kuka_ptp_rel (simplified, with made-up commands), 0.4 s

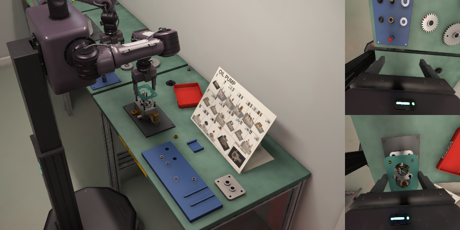R joints 93 7 -112 98 -68 0 89, 393 23 132, 0 0 -100, 100 1 -1, 83. L joints 100 80 -114 119 -77 -5 38, 371 356 171, 0 0 -100, 100 1 0, 98. Torso joints 896. Base. Camera -247 -1406 1256, 37 68 -63, 87 -49 0

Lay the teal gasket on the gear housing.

R: PTP_REL {A1 -4.38, A2 -1.47, A3 -1.33, A4 -3.89, A5 1.57, A6 -2.96, A7 -2.64}
R: GRIP(73.2)
L: PTP_REL {A1 0.15, A2 0.22, A3 0.08, A4 0.06, A5 -0.18, A6 0.11, A7 -0.14}
SET_torso({t1 -1.2})
